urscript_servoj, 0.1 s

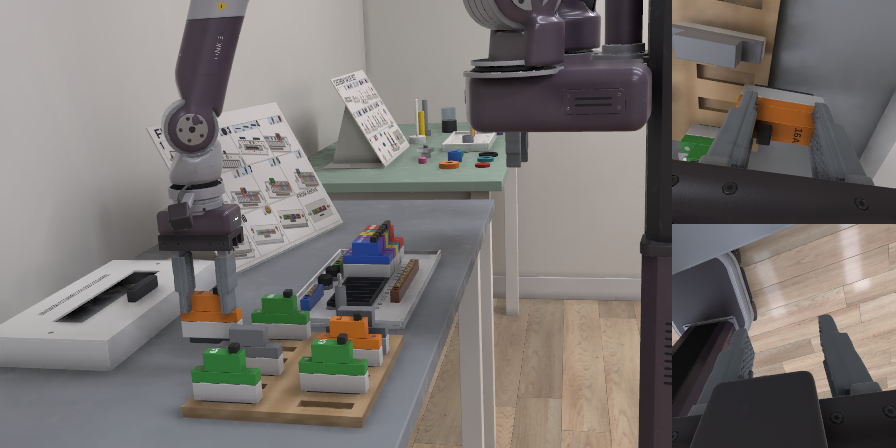R joints 62 28 39 113 -43 0 -19, 186 -424 132, 0 0 -100, 0 -100 0, 58. L joints 37 71 -12 102 0 19 -119, 399 444 91, 0 -1 -100, 99 15 -1, 44. Torso joints 834. Base. Camera -186 1347 427, 40 -89 -22, -92 -39 -6
servoj([1.0863, 0.4872, 0.6871, 1.9732, -0.7587, -0.0043, -0.3246]) # right
rq_move(99) # right
servoj([0.6477, 1.2364, -0.2013, 1.7767, 0.0069, 0.3354, -2.0770]) # left
rq_move(135) # left
set_torso([0.834])
set_base([0.000, 0.000, 0.0000])

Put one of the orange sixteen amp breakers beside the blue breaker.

servoj([1.0879, 0.4882, 0.6865, 1.9731, -0.7594, -0.0045, -0.3252]) # right
servoj([0.6067, 1.2587, -0.2123, 1.7162, 0.0016, 0.3778, -2.0299]) # left
rq_move(162) # left
set_base([0.000, 0.000, -0.0001])
